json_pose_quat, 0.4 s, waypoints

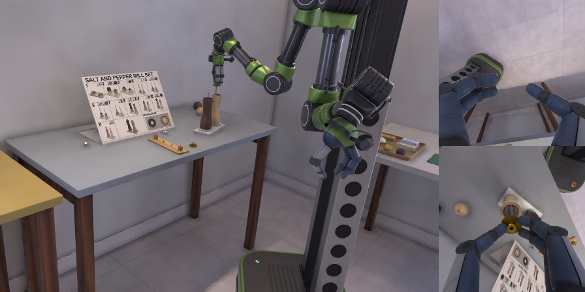R 427 -505 242, -4 0 -100, -33 94 1, 18, tips 0 -17 144, 12 18 146, -12 17 146. L 120 552 233, 0 0 -100, 87 50 0, 42, tips 0 30 129, 12 -29 131, -12 -29 131. Base. Camera 418 1408 605, -2 -94 -35, -100 -1 9
{"right": {"position": [0.427, -0.505, 0.242], "rotation": [0.018, 0.168, -0.986, -0.001], "gripper": 0.018, "thumb": [0.000, -0.017, 0.144], "index": [0.012, 0.018, 0.146], "middle": [-0.012, 0.017, 0.146]}, "left": {"position": [0.120, 0.552, 0.233], "rotation": [0.000, 0.501, 0.865, -0.001], "gripper": 0.042, "thumb": [0.000, 0.030, 0.129], "index": [0.012, -0.029, 0.131], "middle": [-0.012, -0.029, 0.131]}, "base": [0.000, 0.000, 0.000]}

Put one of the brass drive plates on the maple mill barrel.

{"right": {"position": [0.426, -0.505, 0.230], "gripper": 0.003, "thumb": [0.000, -0.008, 0.141], "index": [0.012, 0.011, 0.143], "middle": [-0.012, 0.010, 0.144]}, "left": {"rotation": [0.001, 0.501, 0.865, -0.002], "middle": [-0.012, -0.028, 0.131]}}
